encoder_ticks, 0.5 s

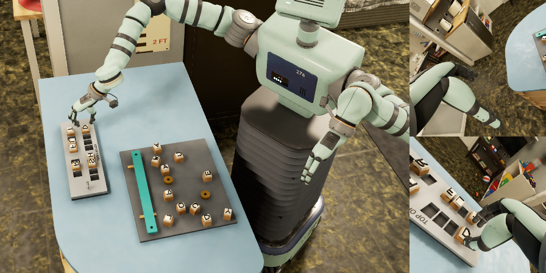R joints 107 80 -123 86 -124 48 -111, 600 -476 65, 0 0 -100, 81 -58 0, 31, tips 13 17 105, 18 61 105, 4 62 105. L joints 88 89 -37 116 124 -112 87, 483 283 336, 0 0 -100, -100 0 0, 81, tips 13 10 103, 18 -89 104, 3 -90 105. Torso joints 186. Base. Camera 1359 541 1308, -57 -39 -72, -63 77 8
3268,2961,649,3028,638,2593,783,31,13,17,105,18,61,105,4,62,105,3051,3057,1623,3364,3454,776,3033,81,13,10,103,18,-89,104,3,-90,105,186,0,0,2048

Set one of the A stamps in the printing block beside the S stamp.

3298,2974,648,3050,638,2624,765,31,13,17,105,18,61,105,4,61,105,3050,3058,1623,3365,3454,777,3033,81,13,10,103,18,-89,104,3,-90,105,185,0,0,2048
